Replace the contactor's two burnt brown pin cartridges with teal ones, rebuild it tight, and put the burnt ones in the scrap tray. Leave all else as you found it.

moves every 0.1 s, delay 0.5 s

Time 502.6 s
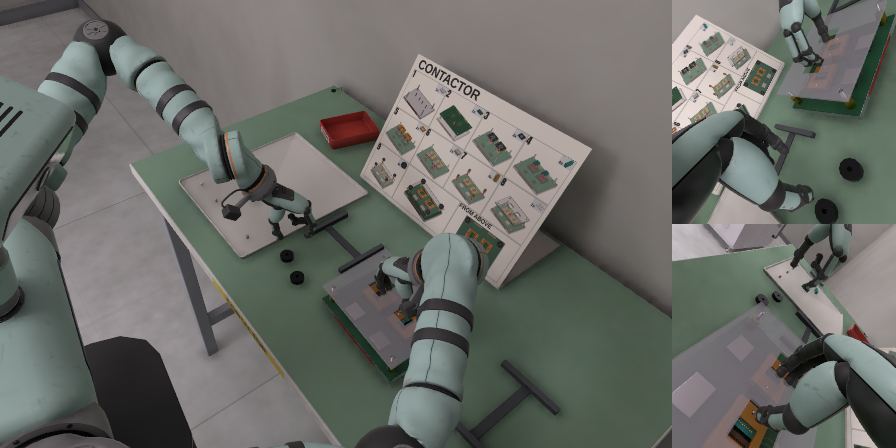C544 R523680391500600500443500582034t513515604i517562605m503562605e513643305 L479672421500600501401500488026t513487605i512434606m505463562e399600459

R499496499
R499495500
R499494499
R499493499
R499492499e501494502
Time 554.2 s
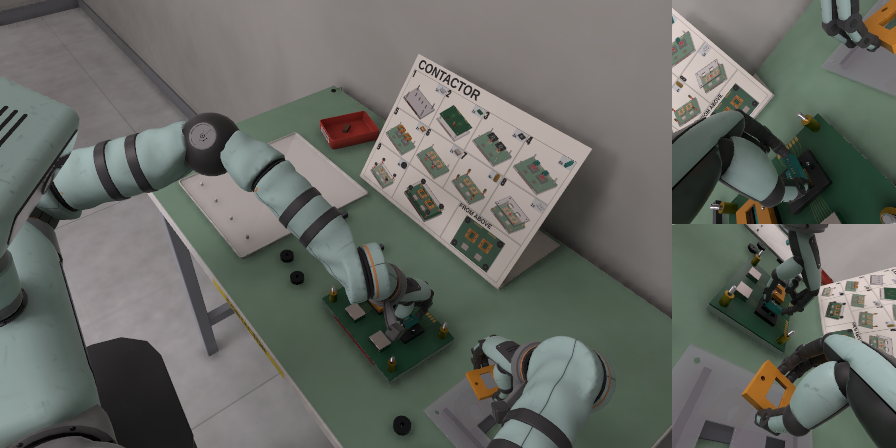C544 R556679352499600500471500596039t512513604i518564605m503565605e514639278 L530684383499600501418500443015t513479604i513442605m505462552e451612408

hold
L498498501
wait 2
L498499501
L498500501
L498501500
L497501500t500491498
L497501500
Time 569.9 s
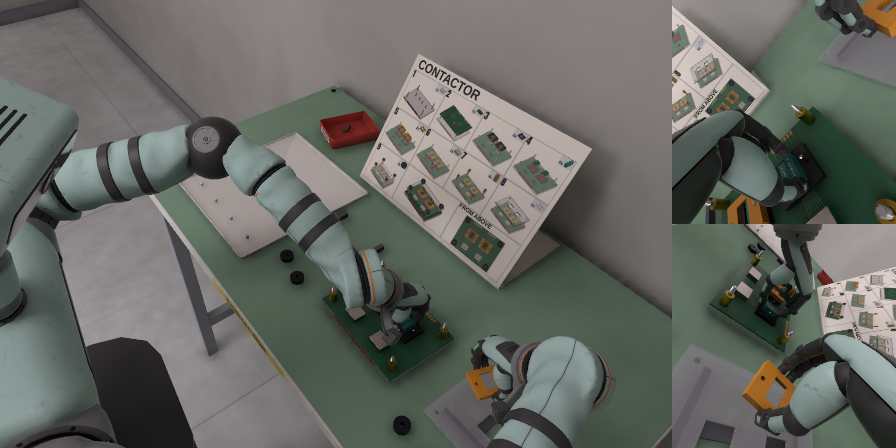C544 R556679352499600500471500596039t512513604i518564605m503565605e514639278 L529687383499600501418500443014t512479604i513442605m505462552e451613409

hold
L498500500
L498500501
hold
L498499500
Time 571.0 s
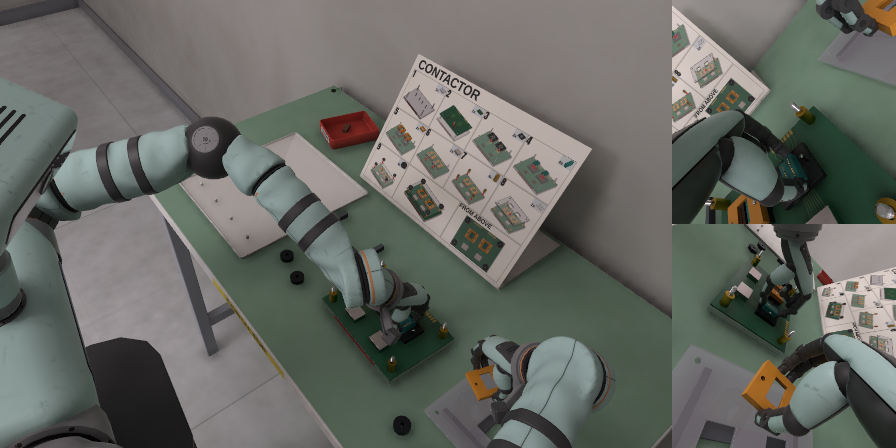C544 R556679352499600500471500596039t512513604i518564605m503565605e514639279 L529687383499600501418500443014t512479604i513442605m505462552e451614409

L498502501
hold
L500501500
L500500500
hold
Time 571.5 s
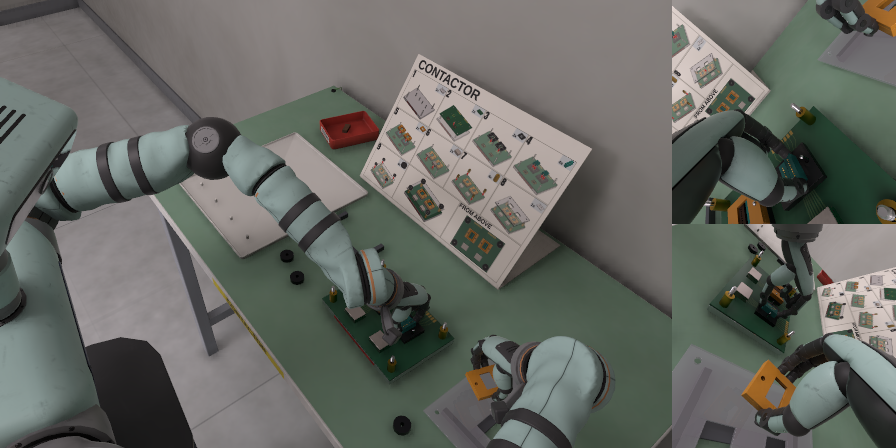C544 R555679352499600500471500596039t512513604i518564605m503565605e514639278 L529687383499600501418500443014t512479604i513442605m505462552e451614409

L498499500
L498498499
L499499499
L499497500
L498498500
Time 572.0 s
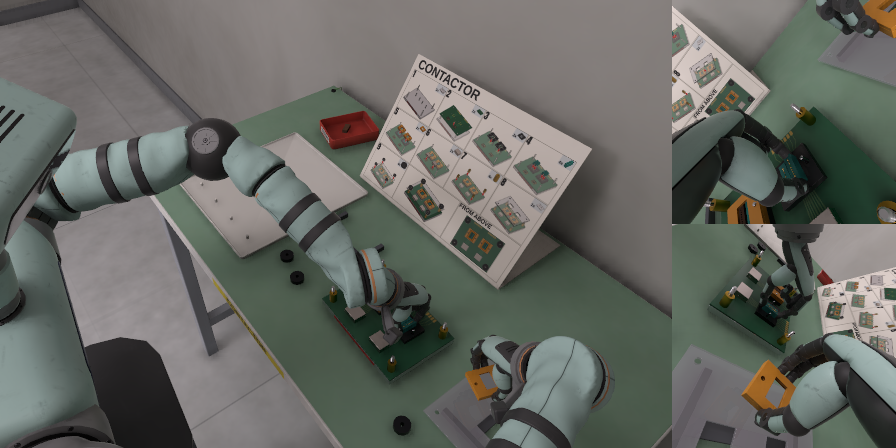C544 R555679352499600500471500596039t512513604i518564605m503565605e514639279 L529687383499600500418500443014t512479605i513443605m505462552e452614409

L498500500
L498501500
L498502500
hold
hold
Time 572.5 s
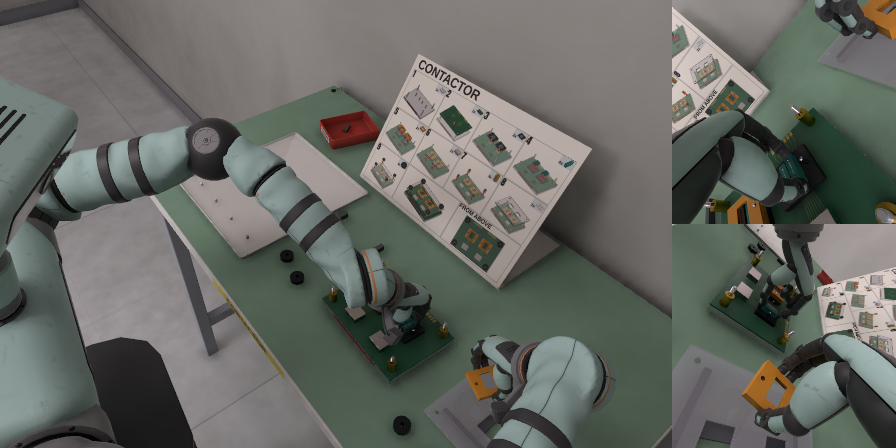C544 R556679352499600500471500596039t512513604i518564605m503565605e514639279 L529687383499600501418500443014t512479605i513443605m505462552e452614408

L497501500
L497500500
L497500500
L496499500
Lt503484495i502516495
L496499500
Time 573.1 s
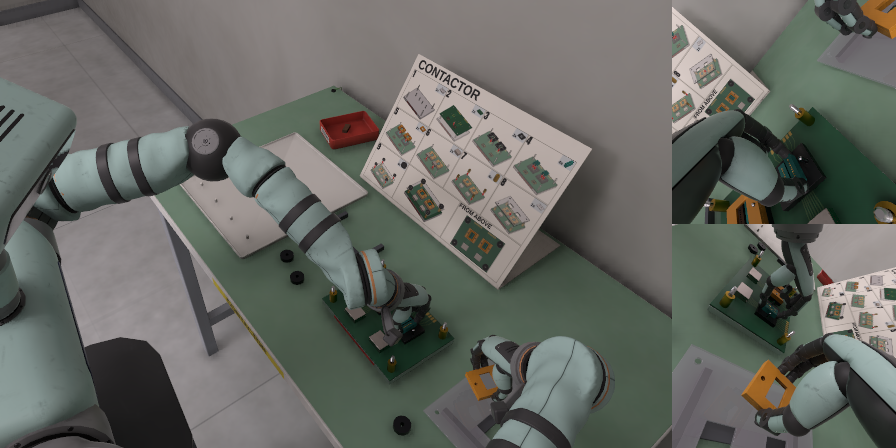C544 R555679352499600500471500596039t512513604i518564605m503565605e514639279 L529687383499600501418500443014t512479605i513442605m505462552e452614408

L496498501
Lt501486496
L498499499
L499501499
L498502500
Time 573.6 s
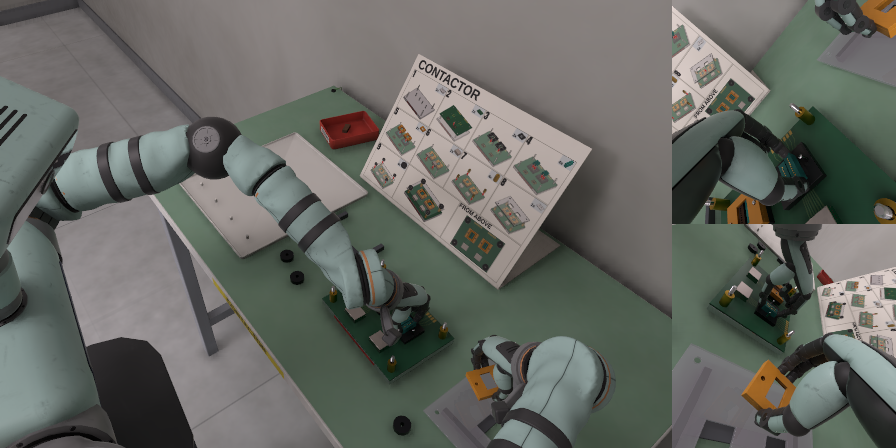C544 R556679352499600500471500596039t512513604i518564605m503565605e514639278 L529687383499600501418500443014t513478605i513442605m505462552e451614409

L498503500
hold
hold
L498501502
hold
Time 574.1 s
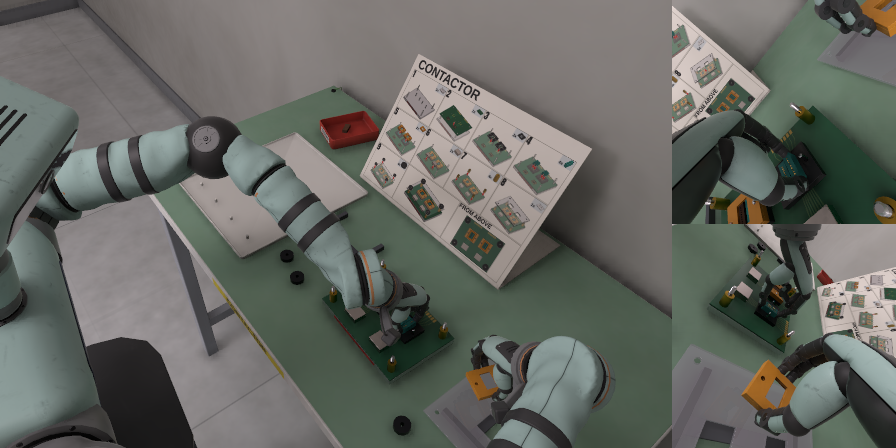C544 R555679352499600500471500596039t512513604i518564605m503565605e514639278 L529687383500600501418500443014t513478604i512441605m505462552e451614409

L498500501
L499499501
L498499502
L499498502
hold
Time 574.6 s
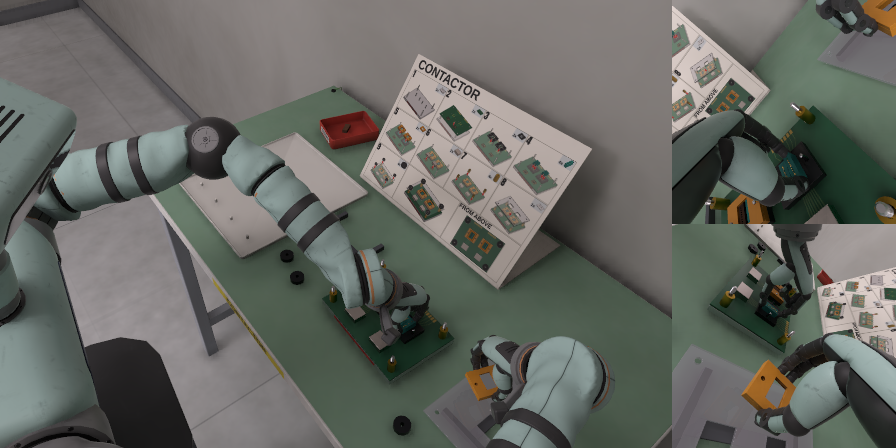C544 R555679352499600500471500596039t512513604i518564605m503565605e514639279 L529687383500600500418500443014t514478604i512441605m505462552e451614409

L499500501
L498501501
Ri500487498m501492498 L498502501
hold
L499502500
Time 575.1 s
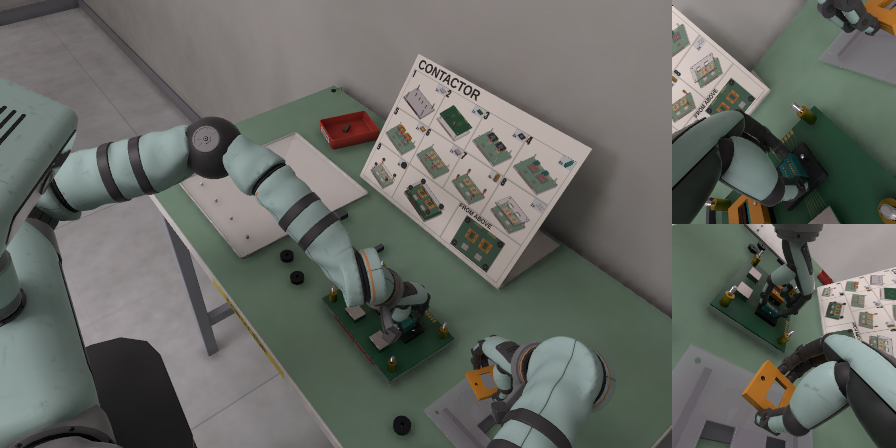C544 R556679352499600500471500596039t512513604i518564605m503565605e514639279 L529687383499600500418500443014t513479604i513442605m505462552e451614409

L499501500
L499500500
hold
L499499499
hold
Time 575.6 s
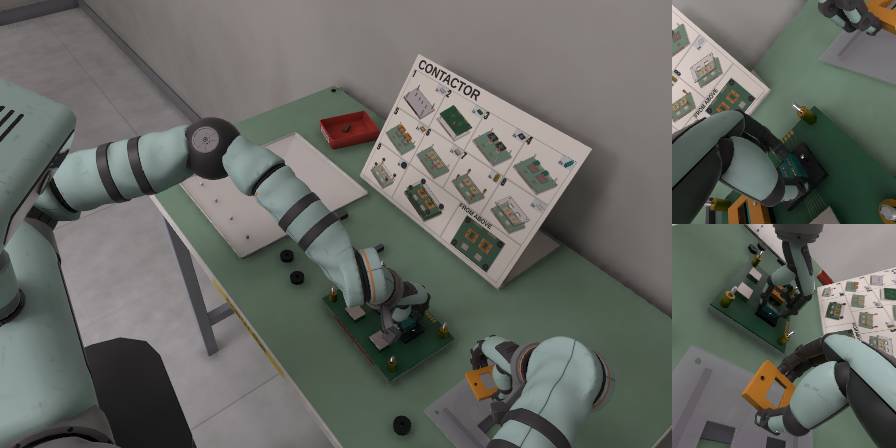C544 R555679352499600500471500596039t512513604i518564605m504565605e514639279 L529687383499600500418500443014t514479604i513442605m505462552e451614409

L499498499
L498497499
hold
hold
L498498500t500484496
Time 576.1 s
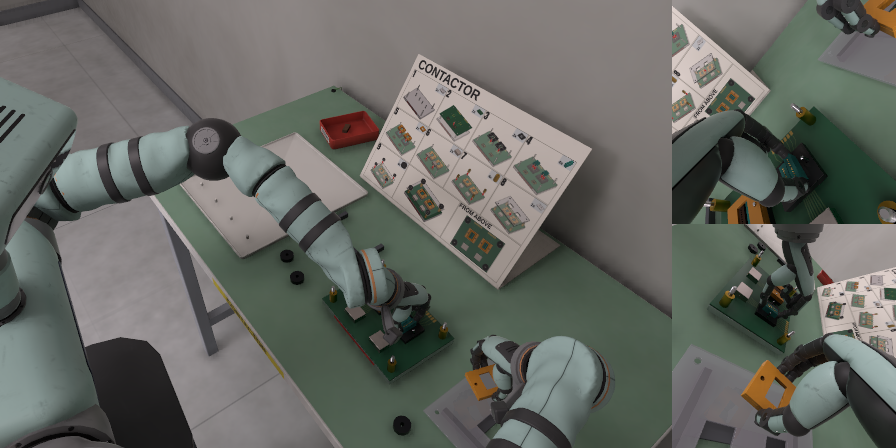C544 R555679352499600500471500596039t512513604i518564606m504565605e514639279 L529687383499600501418500443014t513479604i512442605m505462552e452614409

hold
L498498500
L498498500500501500500
L497497501500502500500
hold
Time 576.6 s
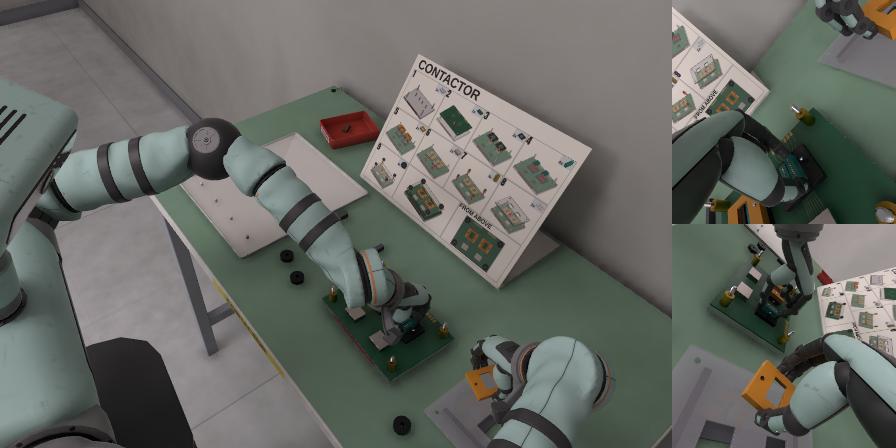C544 R556679352499600500471500596039t512513604i518564606m504565605e514639278 L529687383499600501418500443014t513479604i512442605m505462552e452614409

Rt503521496 L498499501
hold
L498500500
hold
hold
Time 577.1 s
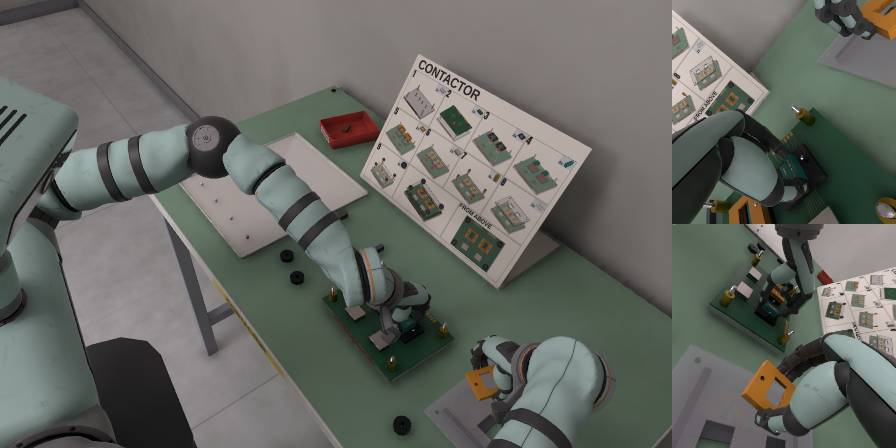C544 R556679352499600500471500596039t512513604i518564606m504565605e514639278 L529686383499600501417500445014t512479604i512442605m505462552e451614409

L498500500
hold
hold
L498500500
hold
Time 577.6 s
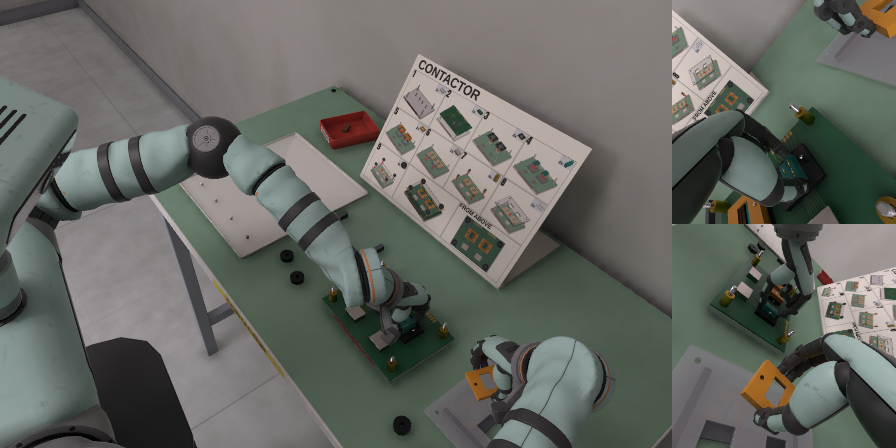C544 R556679352499600500471500596039t514513605i518564606m504565605e514639278 L529687383499600501417500445014t512479604i512442605m505462552e451614409

L498501500
hold
L498498500
Rt501521495
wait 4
L498499500t502484496
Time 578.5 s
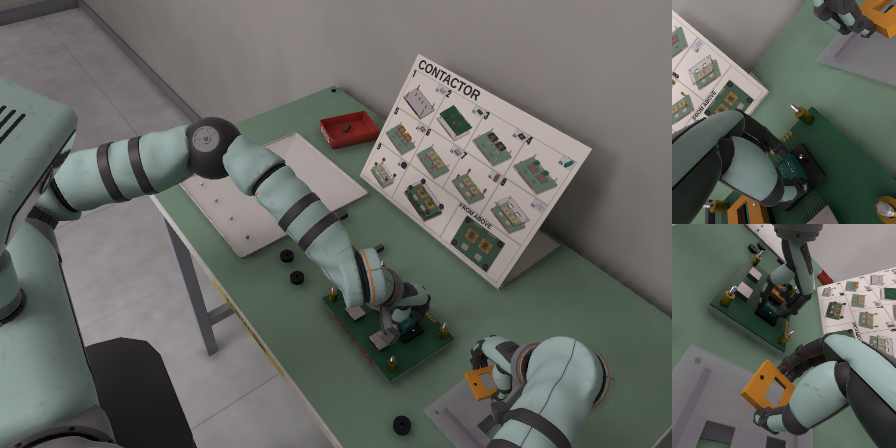C544 R556679352499600500471500596039t514513605i518564606m504565605e514639279 L529687383499600501417500445014t512479604i512442605m505462552e451614409

L498502500
L498504500500499500500
L498505500
hold
hold
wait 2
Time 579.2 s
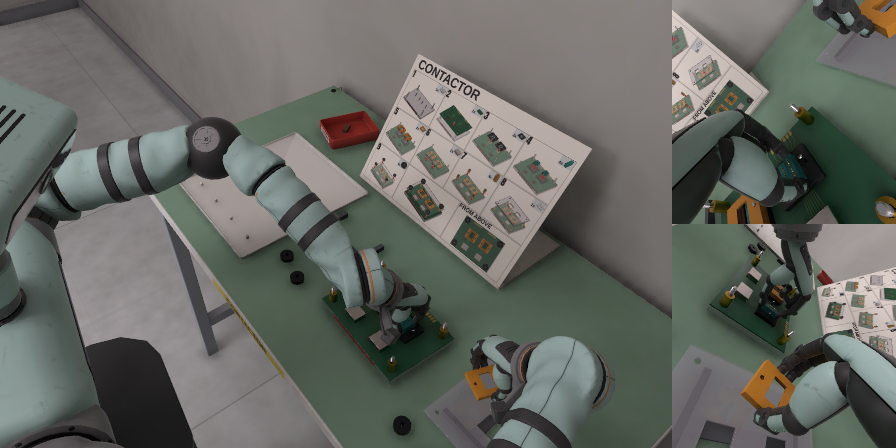C544 R555679352499600500471500596038t514514604i518564606m504565605e514639278 L529687383499600501417500444014t512479604i512442605m505462552e451614409

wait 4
L498504501
Rt500521495
hold
hold
hold
L498505500
hold
hold
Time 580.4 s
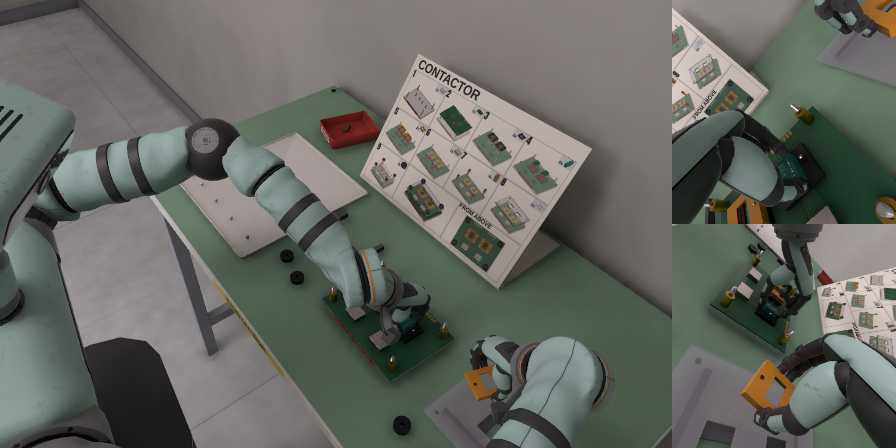C544 R555679352499600500471500596038t513514604i518564606m504565605e514639279 L529687383499600501417500444014t512479604i512442605m505462552e452615409

L498503500
L498501501
L498500501
L498499501
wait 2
L498499500
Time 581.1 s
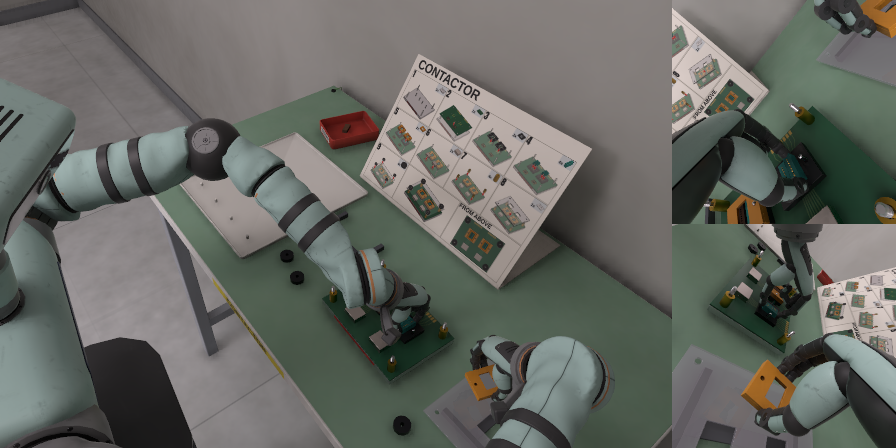C544 R555679352499600500471500596039t512514604i518564606m504565605e514639279 L529687383499600501417500444014t512479604i512442605m505462552e452615409

Lt501492498i501508498
Lt500501500i500501500
Li500499500
Lt500502500i500499500
Lt500502500i500498500
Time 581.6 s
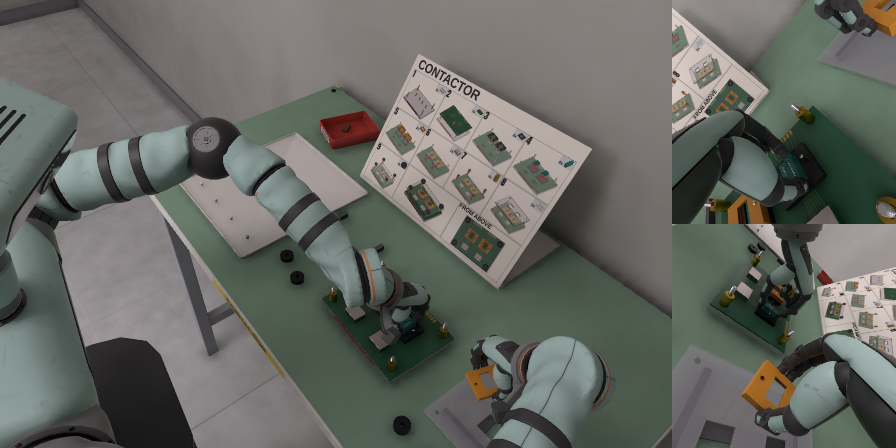C544 R556679352499600500471500596039t512514604i518564606m504565605e514639278 L529687383499600501417500444014t513479604i512442605m505462552e451614409

Lt500503500i500497500
Lt500504500i500496500
Lt500503500i500496500
Rt502521495i499487497m499492498 Lt500503500i500498500m500501503
Lm500501506
Lm500501507
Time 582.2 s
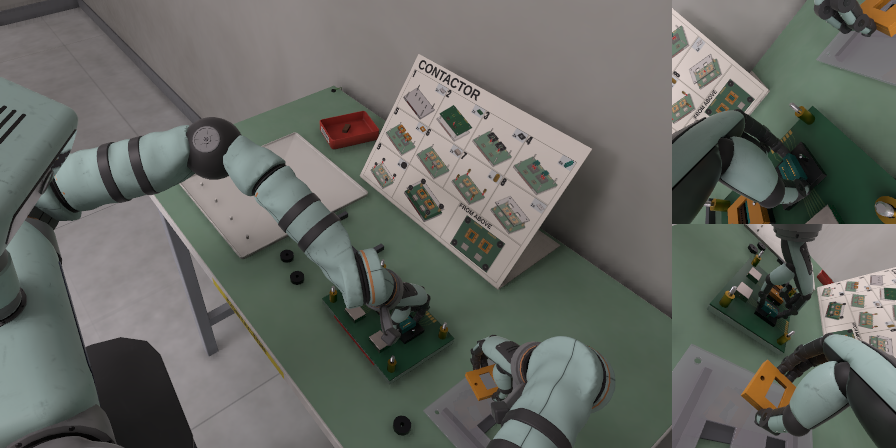C544 R555679352499600500471500596039t512514604i518564606m504565605e514639278 L529687383499600501417500444019t512482605i512439605m505462552e451614409

Lm500500505
L498497501m500500504
L498495501
L498494500m500500502
L498492500
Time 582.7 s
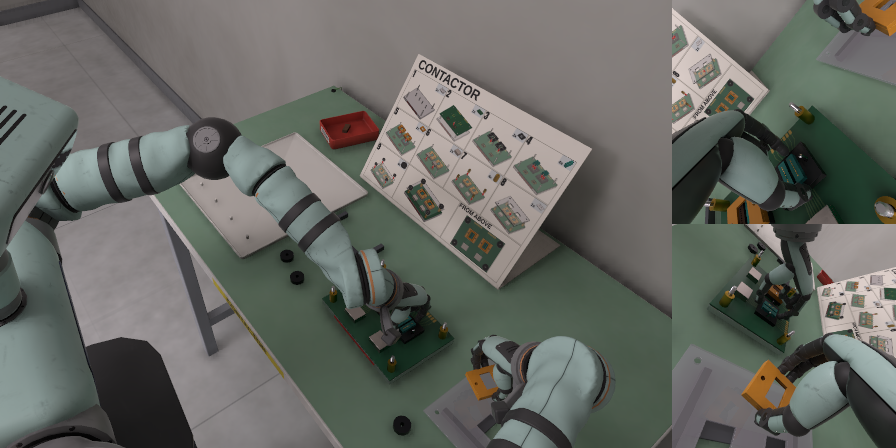C544 R556679352499600500471500596038t513513604i518564605m503565605e514639278 L529687383499600501417500444024t512486605i512436605m505463557e451614409

L499492500
L499494500
L498496500
hold
hold
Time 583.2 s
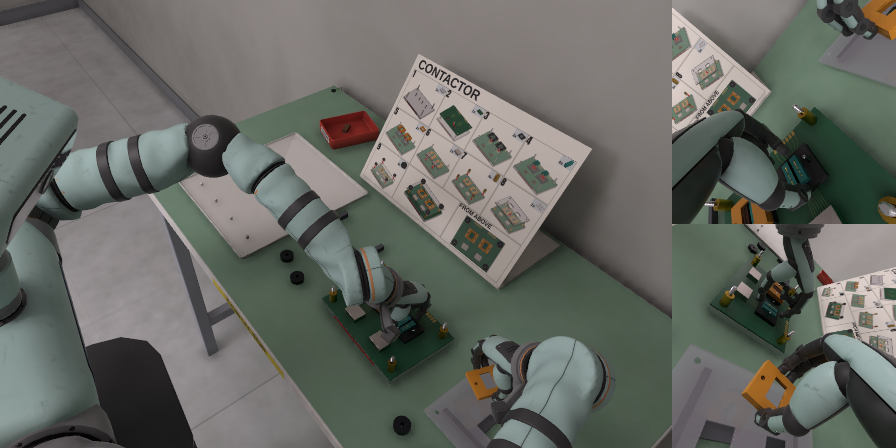C544 R556679352499600500471500596038t513514604i517564605m503565605e514639278 L529686383499600501417500444024t512486605i512436605m505464562e451614409

L499499500t500497500i500502500
L499500500t500491500i500508500
L499500500500499500500t501488500i501511500
L498499501t501488500i501511500
L498499501t500494500
Lt500496499i500504499m500500499
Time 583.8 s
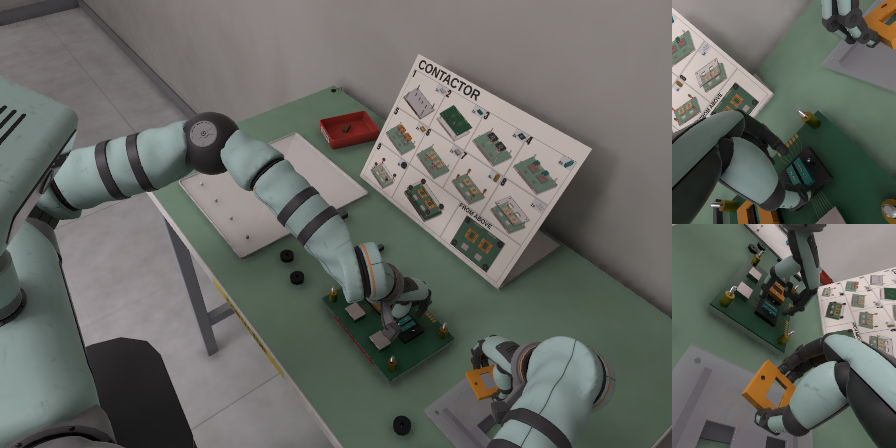C544 R556679352499600500471500596038t513514604i517564605m503565605e514639278 L529684383499600501417500444024t512486605i512436605m505464562e451612410

Lt500499500i500501500m500500501
Lt500497500i500503501
Li500502501m500500501
Lt500499500i500501500
Lt500494498i501506498m500500499
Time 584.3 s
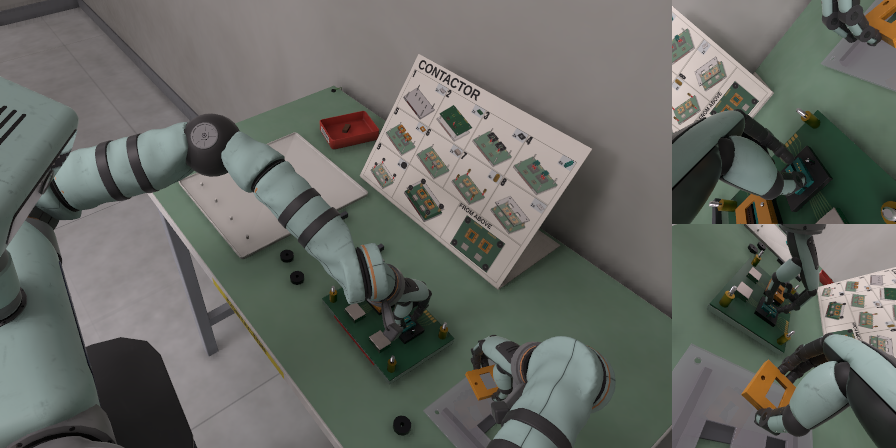C544 R556679352499600500471500596038t513514604i517564605m503565605e514639278 L529684383499600501418500443005t513473605i513448605m505464562e451613409

L499501500t500499500i500502500
L499504500
L498505501
L498504501
L498505500i500499500m500500501
L498506500i500498500
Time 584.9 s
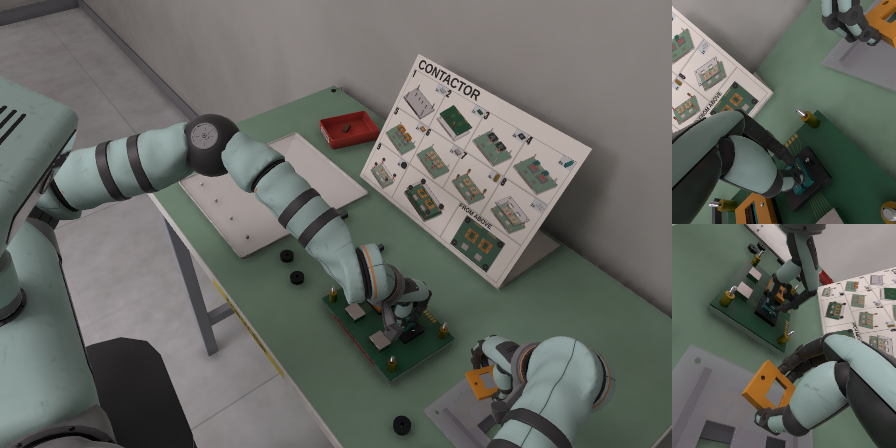C544 R556679352499600500471500596038t513514604i517564605m503565605e514639278 L529684383499600501418500443000t513469604i513452605m505464563e451613409

hold
Rt500521496m501492498 L498505501
Lt499501500
hold
Lt499501501
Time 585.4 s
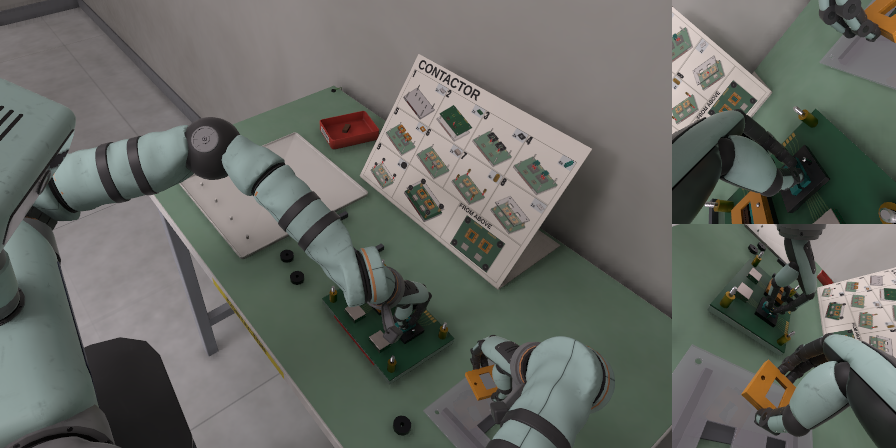C544 R555679352499600500471500596038t513514604i517564605m503565605e514639279 L529686383500600501418500443000t513469604i514453605m505464562e451614409

Lt500498500i500501500m500500499
Lt500494498i501505498m500500498
Lt501490496i502510496m500500497
Rt503522495 Lt500491497i501508497
L499503501i501506498m500500497
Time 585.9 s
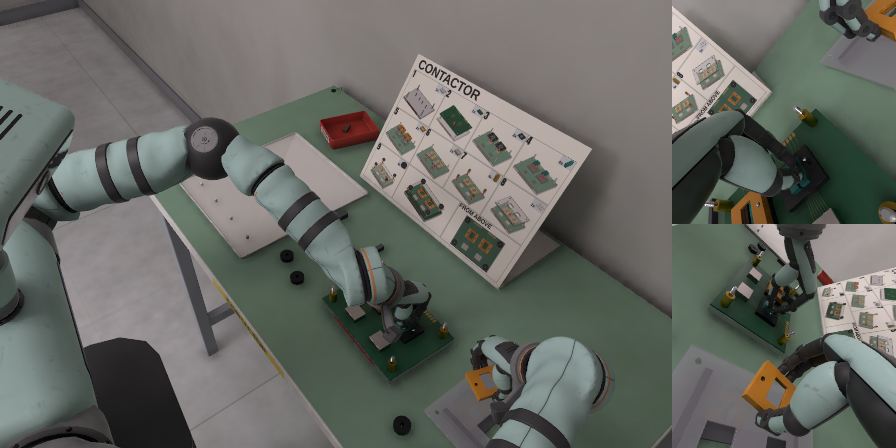C544 R555679352499600500471500596039t511513604i518564605m504565605e514639279 L529686383500600501418500443000t513469604i514453605m505464563e451614409

hold
Li501506498m500500497
hold
R497498502500503500500 L499497501t500500499i500500499m500501500
R494497504500506500500 L499490501t500511501i499489501m500501503
